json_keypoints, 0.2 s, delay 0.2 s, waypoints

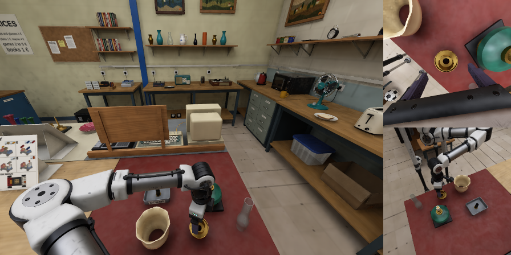R 551 -75 941, 0 0 -100, 88 -47 0, 97. Base. Camera 260 -10 1498, 87 -10 -49, -11 -99 0
{"arm": {"points": [551.2, -75.2, 1060.9, 499.7, -47.8, 940.9, 602.5, -102.6, 940.8]}, "base": [0.0, 0.0, 0.000]}

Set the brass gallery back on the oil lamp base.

{"arm": {"points": [548.3, -74.5, 1033.0, 492.4, -50.7, 913.0, 604.1, -98.6, 913.0]}, "base": [-0.1, -0.1, 0.000]}
